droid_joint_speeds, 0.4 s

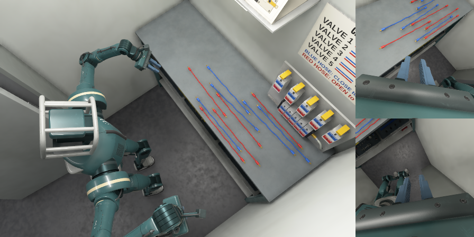R joints 11 132 15 89 133 -107 12, 326 -421 498, 10 -2 -100, -5 -100 1, 22. L joints 13 72 9 122 89 -76 -3, 443 320 266, 54 -40 -74, -59 -81 1, 23. Torso joints 442. Base. Camera 425 -428 1393, 1 36 -93, 93 -36 -12

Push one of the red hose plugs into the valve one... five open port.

[-0.11, 0.04, 0.05, -0.03, 0.03, 0.05, 0.01, 0.80, 0.03, -0.01, -0.06, -0.06, 0.00, 0.01, -0.04, 0.80, 0.000, -0.001, -0.001, -0.003]
